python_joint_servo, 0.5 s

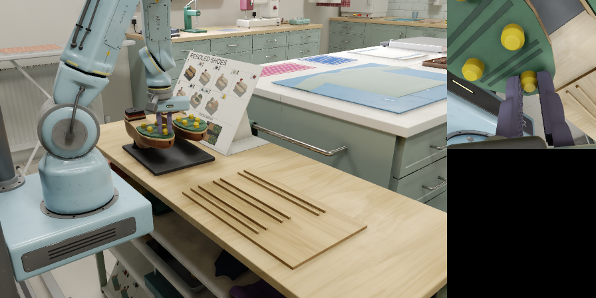R joints 15 23 47 141 -47 33 -4, 343 131 890, 0 -1 -100, 87 -50 0, 14. Torso joints 480. Base. Camera -160 -842 1258, 55 75 -37, 80 -59 -1
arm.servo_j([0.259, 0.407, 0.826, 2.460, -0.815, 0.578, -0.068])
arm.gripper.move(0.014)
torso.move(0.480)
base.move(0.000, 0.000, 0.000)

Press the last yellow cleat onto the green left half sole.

arm.servo_j([0.260, 0.407, 0.827, 2.458, -0.813, 0.580, -0.072])
arm.gripper.move(0.026)
